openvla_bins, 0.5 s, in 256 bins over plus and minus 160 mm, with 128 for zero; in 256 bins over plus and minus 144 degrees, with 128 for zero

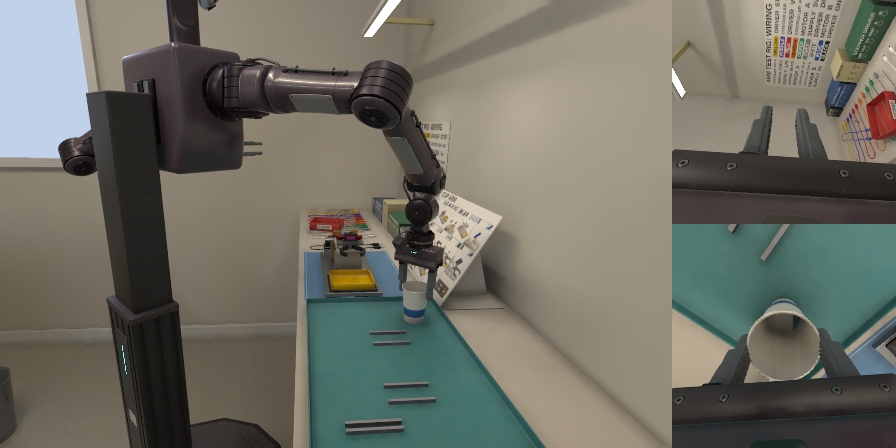R 204 167 944, -2 97 26, -77 -18 62, 65. L -293 -287 1404, 89 -11 44, -1 97 26, 24. Base. Camera 1349, 2 -97 -26

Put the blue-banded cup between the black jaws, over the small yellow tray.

115 87 139 128 123 127 149 128 128 128 128 128 128 55 128 128 128
